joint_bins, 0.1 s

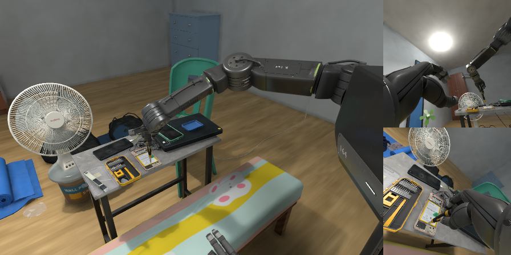R joints 91 26 -118 61 62 -74 105, 668 -290 105, 1 -7 -100, 52 -85 6, 6, tips 11 30 104, 19 48 105, 5 49 104, -9 36 47, -18 35 42. L joints -7 43 -40 110 31 38 20, 399 81 110, 54 -82 -19, -42 -7 -90, 40, tips 13 -13 104, 20 -66 105, 5 -66 105, -9 -34 56, -18 -33 50. Torso joints 552. Camera 416 414 602, 11 -86 -50, -99 -13 0

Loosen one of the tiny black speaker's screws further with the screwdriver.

128 128 127 128 128 128 128 0 128 128 128 128 128 128 128 128 128 128 128 128 128 128 128 128 128 128 128 128 128 128 127 128 128 128 128 128 128 128 128 128 128 128 128 128 128 128 128
